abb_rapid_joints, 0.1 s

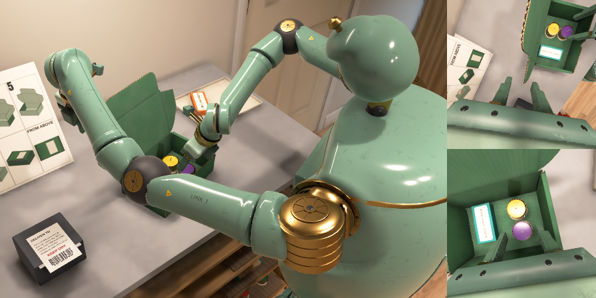R joints 101 15 -119 103 82 -74 120, 493 -48 68, 41 0 -91, 0 -100 0, 60. L joints 83 9 -36 47 102 -135 -17, 641 157 229, 6 -21 -98, -100 0 -6, 40. Torso joints 362. Base. Camera -27 719 954, 35 -65 -67, -84 -54 8
T_ROB_R: MoveAbsJ [101.1,15.2,-119.5,103.0,82.1,-74.1,120.5], vmax, fine, tool0;
T_ROB_R: g_MoveTo 60.0;
T_ROB_L: MoveAbsJ [83.0,9.3,-36.2,46.6,102.0,-134.6,-16.8], vmax, fine, tool0;
T_ROB_L: g_MoveTo 40.0;
Set_torso [362.3];
Set_base [0.0,0.0,0.0];

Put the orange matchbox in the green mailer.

T_ROB_R: MoveAbsJ [108.8,20.6,-118.4,107.6,90.2,-75.4,118.1], vmax, fine, tool0;
T_ROB_R: g_MoveTo 64.0;
T_ROB_L: MoveAbsJ [83.2,9.2,-36.2,46.7,102.2,-134.9,-16.3], vmax, fine, tool0;
Set_torso [360.7];
Set_base [0.1,-0.2,0.0];
